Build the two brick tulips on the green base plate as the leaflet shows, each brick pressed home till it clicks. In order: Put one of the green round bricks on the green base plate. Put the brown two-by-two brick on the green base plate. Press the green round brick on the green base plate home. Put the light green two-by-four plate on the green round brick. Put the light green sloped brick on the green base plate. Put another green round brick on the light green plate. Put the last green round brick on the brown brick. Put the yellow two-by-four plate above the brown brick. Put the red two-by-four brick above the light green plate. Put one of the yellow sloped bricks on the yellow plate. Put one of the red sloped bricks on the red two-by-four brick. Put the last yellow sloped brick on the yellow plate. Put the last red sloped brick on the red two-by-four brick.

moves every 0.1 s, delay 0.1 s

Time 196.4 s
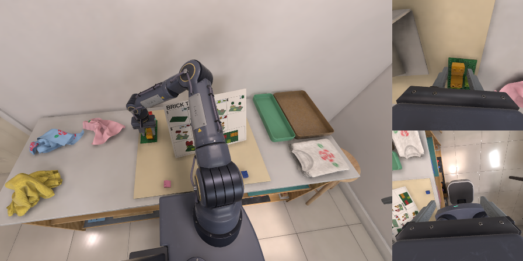C555 R603586255500600500513500401110e567533185 L439684378501600499401500490046e504582365 E582555

L497481509500515500500
L496483511500518500500
L495484511501519500500
L496487512500519500500
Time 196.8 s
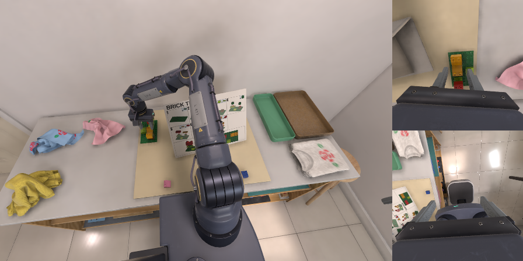C555 R603586255500600500513500401110e567533185 L438676382500600499401500512046e504578363 E582555

L497490512500518500500
L497495513500518500500e497505501
L497497513500518500500e496507502
L497498513500518500500
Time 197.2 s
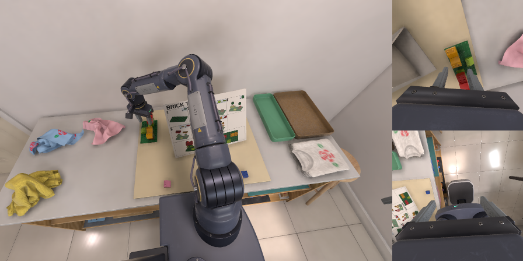C555 R603586255500600500513500401110e567533185 L436672388500600499408500538046e502579363 E582555

L496497514501518500500
L497499514501518500500
L497500514500518500500
L497499513500519500500
